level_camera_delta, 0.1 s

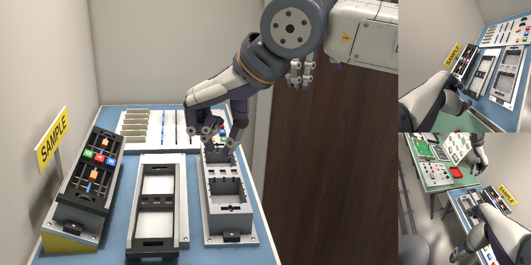R 251 232 757, 20 98 -4, -75 13 -65, 96, tips 15 -12 123, 21 106 124, 4 106 125, -13 107 122, -28 104 102. L 31 266 503, 0 100 0, 84 0 -55, 6, tips 15 -31 124, 15 -61 126, 6 -44 74, -10 -40 66, -21 -39 60. Base. Camera 470, 0 44 90, 100 -1 0

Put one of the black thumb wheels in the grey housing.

R500500500 L500500500500500500499i500499500m500500500r500500500l500500500 B501496448
